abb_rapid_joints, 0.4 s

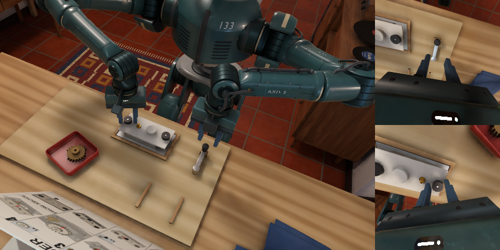R joints 109 36 -109 114 -79 77 43, 400 -120 61, 0 0 -100, 51 -86 0, 33. L joints 115 40 -104 112 108 -86 69, 406 141 131, 0 0 -100, 0 100 0, 35. Torso joints 359. Base. Camera 875 207 737, -62 -17 -77, -39 91 11
T_ROB_R: MoveAbsJ [108.8,36.1,-108.9,113.7,-79.0,77.3,43.5], vmax, fine, tool0;
T_ROB_R: g_MoveTo 33.0;
T_ROB_L: MoveAbsJ [114.8,40.0,-103.5,111.6,108.4,-85.8,68.7], vmax, fine, tool0;
T_ROB_L: g_MoveTo 35.5;
Set_torso [358.8];
Set_base [0.0,0.0,0.0];

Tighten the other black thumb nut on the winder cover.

T_ROB_R: MoveAbsJ [106.6,36.7,-106.4,113.9,-80.4,79.1,-6.6], vmax, fine, tool0;
Set_base [-0.1,0.0,0.0];
